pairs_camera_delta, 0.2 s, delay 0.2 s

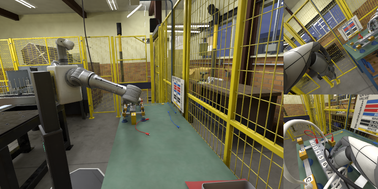R -80 104 1442, -34 70 62, 74 -22 64, 1, tips 18 38 122, 20 62 123, 7 48 68, -11 47 60. L -521 -135 1855, 52 83 21, -85 51 8, 13, tips 16 -30 122, 18 -71 123, 7 -47 81, -11 -44 72. Base. Camera 1369, -4 -97 -22

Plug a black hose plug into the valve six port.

R: position x=+2 y=+10 z=+3 rotation rx=+0.0 ry=+0.1 rz=+0.1 grip=-1 thumb thumb_x=+2 thumb_y=+23 thumb_z=-9 index index_x=+3 index_y=-19 index_z=-11 middle middle_x=+0 middle_y=+0 middle_z=+0 ring ring_x=+0 ring_y=-1 ring_z=+0 | L: position x=+0 y=+0 z=+0 rotation rx=+0.0 ry=+0.0 rz=+0.1 grip=-1 thumb thumb_x=+0 thumb_y=+0 thumb_z=+0 index index_x=+0 index_y=+0 index_z=+0 middle middle_x=+0 middle_y=+0 middle_z=+0 ring ring_x=+0 ring_y=+1 ring_z=-1 | base forward=+0 left=+0 turn_left=+0.0
